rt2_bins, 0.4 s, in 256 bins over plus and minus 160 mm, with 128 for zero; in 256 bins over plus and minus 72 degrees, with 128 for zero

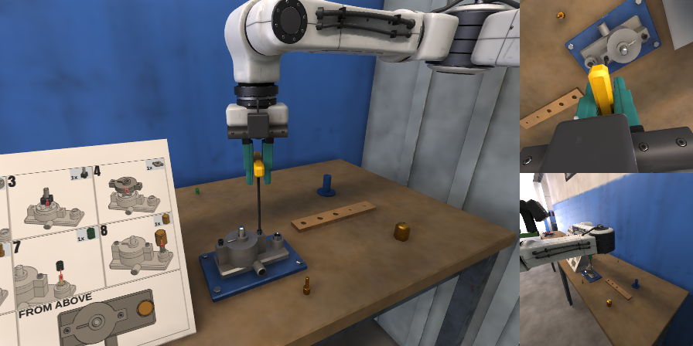R 753 238 193, 0 0 -100, 26 96 0, 20. Base. Camera 356 364 364, 88 -29 -37, -31 -95 -2

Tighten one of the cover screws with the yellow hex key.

0 128 127 128 129 128 211 255 128 128 128
